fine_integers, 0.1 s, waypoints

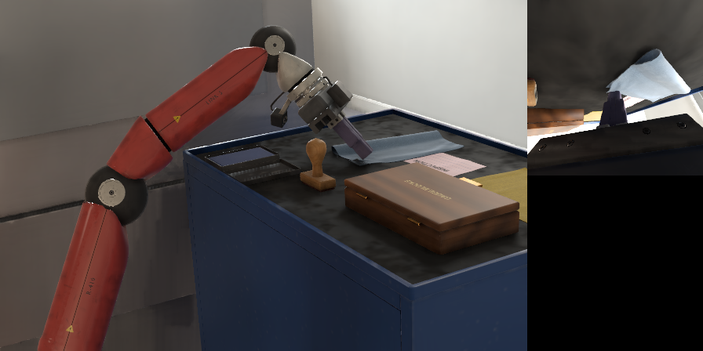R 418 -424 985, 1 -65 -76, 100 1 0, 0. Camera -946 -713 1412, 90 31 -32, 30 -95 -7
41819,-42411,98535,17964,18199,-6687,0

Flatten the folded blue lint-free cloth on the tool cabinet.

41815,-41851,100232,17948,18066,-6741,1600
